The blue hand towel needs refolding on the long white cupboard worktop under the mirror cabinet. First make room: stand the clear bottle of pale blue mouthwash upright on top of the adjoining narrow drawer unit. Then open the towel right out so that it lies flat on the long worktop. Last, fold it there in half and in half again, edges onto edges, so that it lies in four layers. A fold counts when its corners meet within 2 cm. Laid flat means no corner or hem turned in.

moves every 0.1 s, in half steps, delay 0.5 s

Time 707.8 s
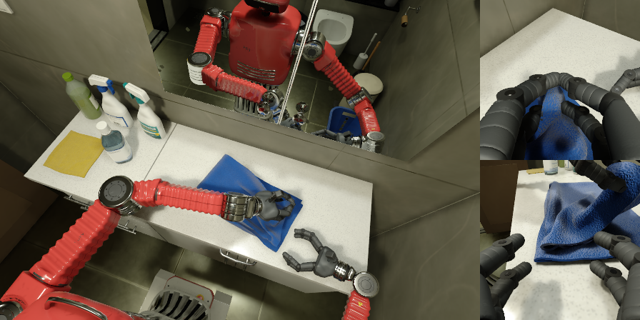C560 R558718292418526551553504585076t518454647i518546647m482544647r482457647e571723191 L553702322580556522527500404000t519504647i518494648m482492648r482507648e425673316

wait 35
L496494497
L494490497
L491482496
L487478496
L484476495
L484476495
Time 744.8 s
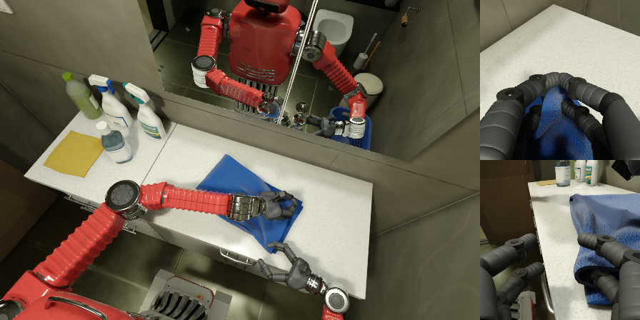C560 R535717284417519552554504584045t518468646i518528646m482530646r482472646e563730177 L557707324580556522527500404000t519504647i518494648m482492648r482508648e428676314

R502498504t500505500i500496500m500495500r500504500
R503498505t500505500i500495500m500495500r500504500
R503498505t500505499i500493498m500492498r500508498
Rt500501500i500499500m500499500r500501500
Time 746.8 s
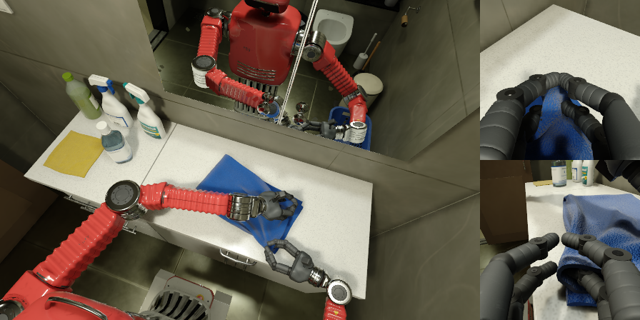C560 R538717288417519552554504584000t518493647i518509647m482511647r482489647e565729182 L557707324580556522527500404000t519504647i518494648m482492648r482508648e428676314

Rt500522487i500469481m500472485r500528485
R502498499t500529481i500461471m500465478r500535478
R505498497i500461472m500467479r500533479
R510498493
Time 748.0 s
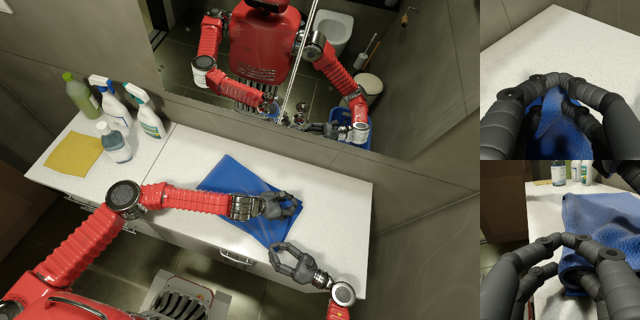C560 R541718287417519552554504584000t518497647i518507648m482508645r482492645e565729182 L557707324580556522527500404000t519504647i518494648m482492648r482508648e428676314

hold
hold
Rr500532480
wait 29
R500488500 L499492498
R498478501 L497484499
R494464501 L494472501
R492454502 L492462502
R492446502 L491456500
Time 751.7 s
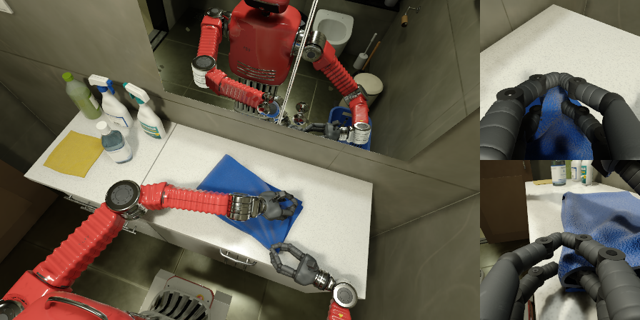C560 R542718286417519552554504584000t518497647i518507648m482508645r482492645e565729181 L557707324580556522527500404000t519504647i518494648m482492648r482508648e428676314

R492442502 L491456500
R488442504e521472510 L488456504
R486442507 L488454506
R484444508 L486454507
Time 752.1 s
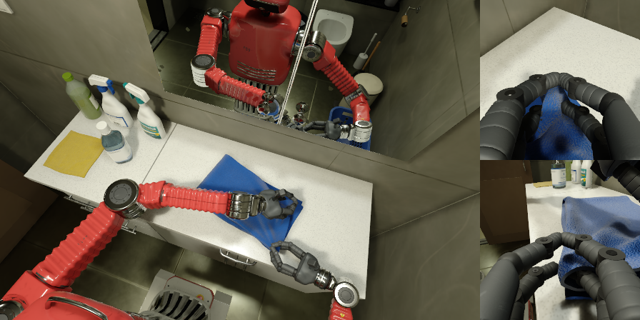C560 R542713287417519552554504584000t518497647i518507648m482508645r482492645e566728182 L557704324580556522527500404000t519504647i518494648m482492648r482508648e428675315

R483444507 L484454508
R482448505 L483456507
R483450507m500468479 L483458507
R487460505 L488468506
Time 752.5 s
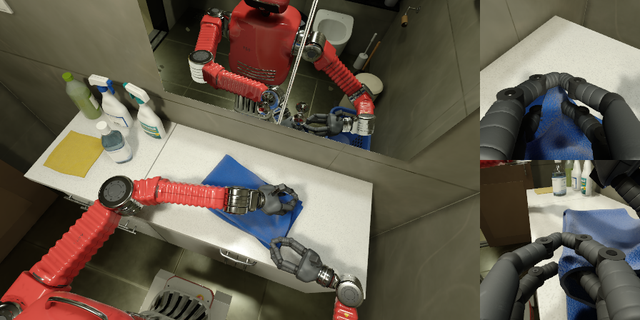C560 R540701288417519552554504584000t518497647i518507648m482508645r482492645e570723184 L555695325580556522527500404000t519504647i518494648m482492648r482508648e426670315

R492474502 L493478504
R496486500 L497488499
hold
R499496498 L499496498
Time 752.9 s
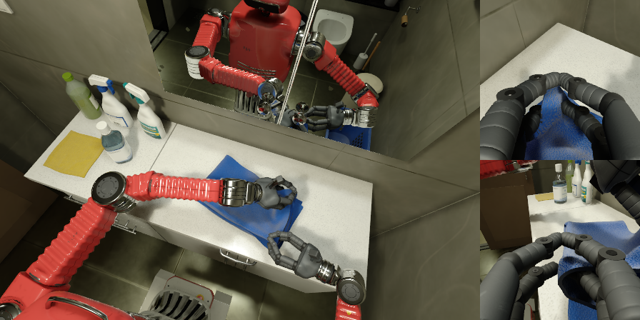C560 R536690290417519552554504584000t518497647i518507648m482508645r482492645e574718187 L551686327580556522527500404000t519504647i518494648m482492648r482508648e424666316

hold
hold
hold
hold
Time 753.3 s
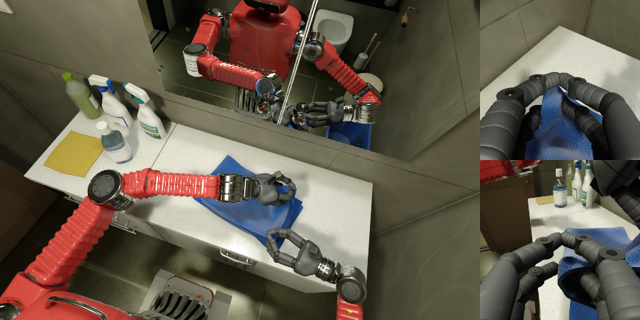C560 R535686291417519552554504584000t518497647i518507648m482508645r482492645e575715189 L550682328580556522527500404000t519504647i518494648m482492648r482508648e422664317

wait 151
R497496499
R491490505499500498500 L493492504
R480484510497500495500 L482486509
R462474522495502491500 L466476522
R449464528494502489500 L455470530
R444460531494502489500 L451466532
R443460534493504490500e510476567 L451466532
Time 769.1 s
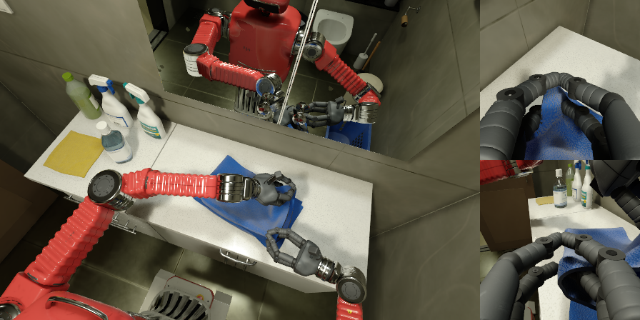C560 R534686291417519552554504584000t518497647i518507648m482508645r482492645e575715189 L550682328580556522527500404000t519504647i518494648m482492648r482508648e422664317

R439456534492504488500e501494589 L448462534500498500500
R435452536494504488500e497490598 L446460535500496500500
R435450536494504489500 L445456533500492500500
R436452533494504492500 L447454528500490500500
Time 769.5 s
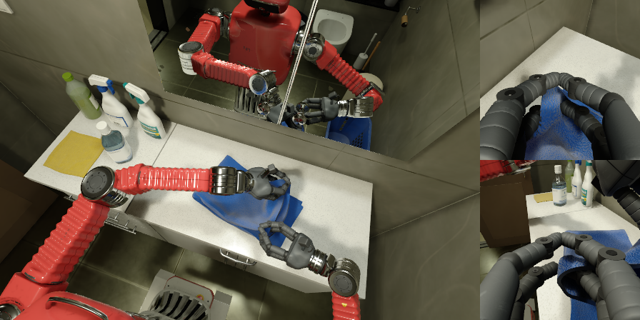C560 R527682295418525552554504584000t518497647i518507648m482508645r482492645e579708194 L544679333580556522527500404000t519504647i518494648m482492648r482508648e417662319

R438452532494502492500 L447454528500490500500
R436450533494502489500 L444454531500490500500e461470502
R436450533494504489500 L443454529501488502500
R439454530495504491500 L448456525501488502500
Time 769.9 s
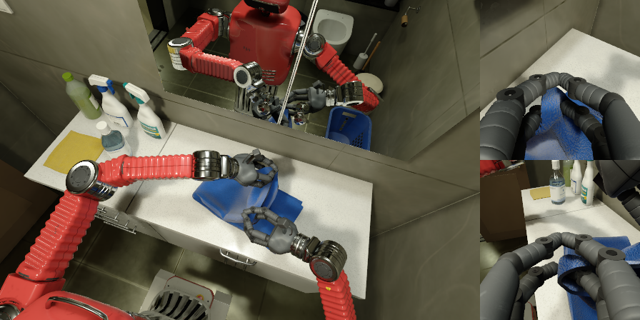C560 R515673303422535552556504583000t518497647i518507648m482508645r482492645e580704211 L533671340580556523528500404000t519504647i518494648m482492648r482508648e407660322

R442456528495504494500 L449458524500490500500
R445460529495502494500 L450462526500490500500
R447462528494502492500 L451464523500490500500
R448462525495504491500 L454466519500490500500
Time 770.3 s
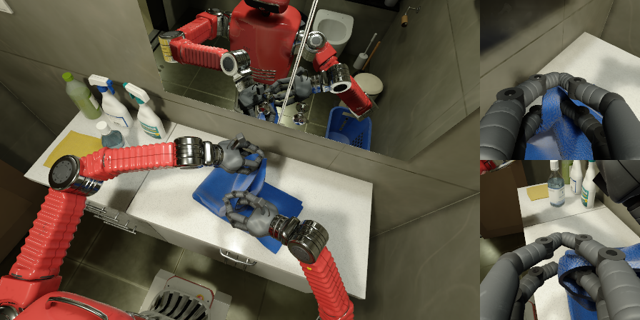C560 R502664311425543551558504582000t518497647i518507648m482508645r482492645e577696232 L522662347578555529535499406000t519504647i518494648m482492648r482508648e398655324

R452466520496504493500 L457470518500492500500
R460472518497502495500 L464474517500492500500
R474480511498502496500 L476482510
R487486505499502498500 L488488504
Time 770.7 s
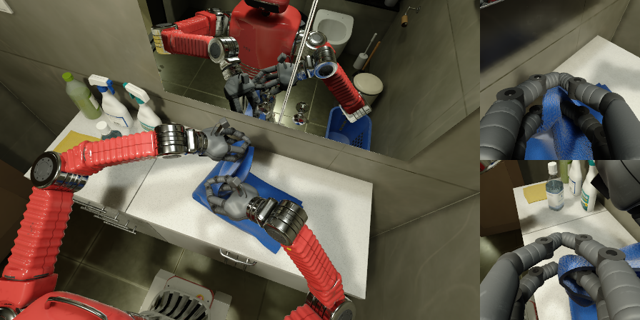C560 R489656318429549550560504580000t518497647i518507648m482508645r482492645e571686248 L511654353575556535543500410000t519504647i518494648m482492648r482507648e390650324

R494492501 L496494500500498500500
L499496498
hold
hold
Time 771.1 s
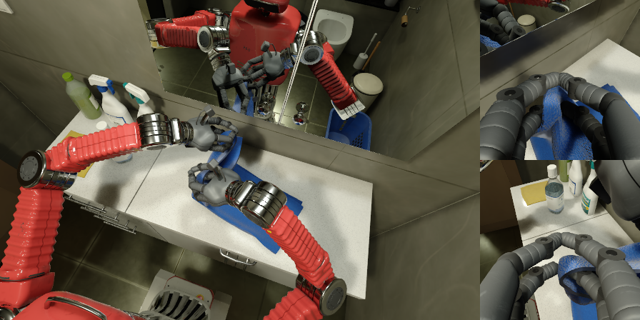C560 R480649323433555550561504579000t518497647i518507648m482508645r482492645e563676259 L502648358573555540548499412000t519504647i518494648m482492648r482507648e384648323

hold
hold
hold
hold
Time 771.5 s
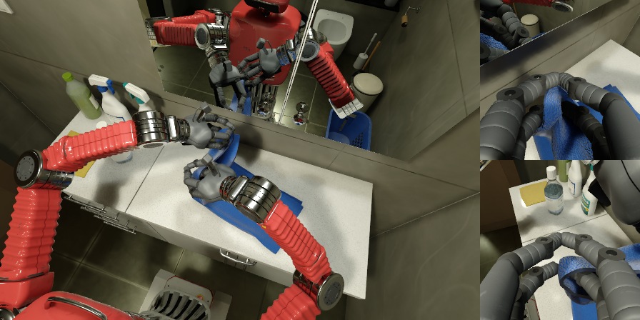C560 R478648324434556550562504578000t518497647i518507648m482508645r482492645e562674261 L500647359572556541549499413000t519504647i518494648m482492648r482507648e383648323

hold
hold
hold
hold
hold
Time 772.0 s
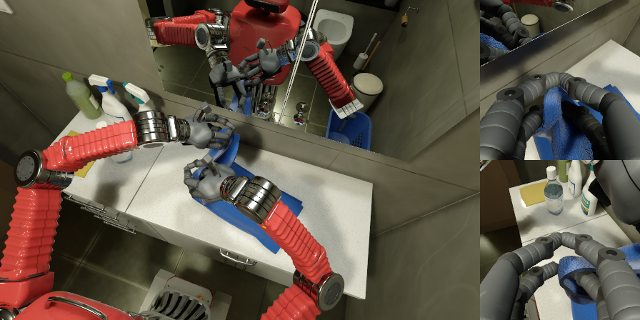C560 R478648324434556550562504578000t518497647i518507648m482508645r482492645e562675261 L500647359572556541549499413000t519504647i518494648m482492648r482507648e383648323

hold
hold
hold
hold
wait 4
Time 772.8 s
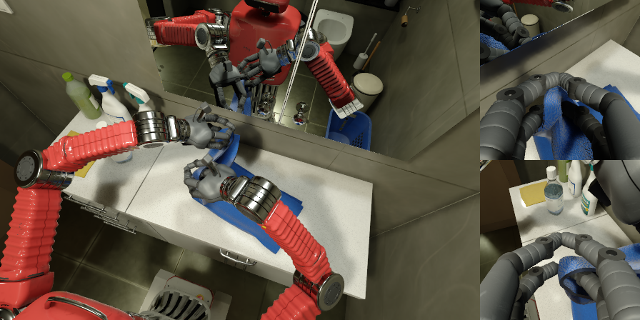C560 R478648324434556550562504578000t518497647i518507648m482508645r482492645e562675261 L500647359572556541549499413000t519504647i518494648m482492648r482507648e383648323

hold
hold
hold
hold
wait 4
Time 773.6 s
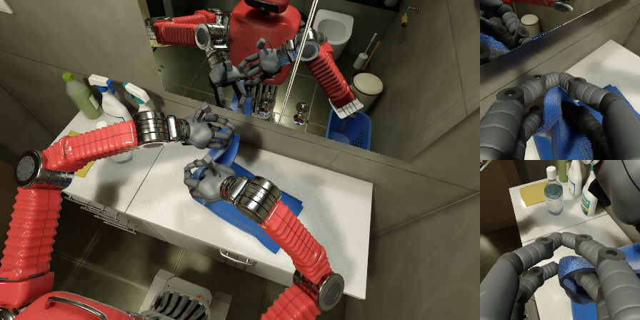C560 R478648324434556550562504578000t518497647i518507648m482508645r482492645e562675261 L500647359572556541549499413000t519504647i518494648m482492648r482507648e383648323

hold
hold
hold
hold
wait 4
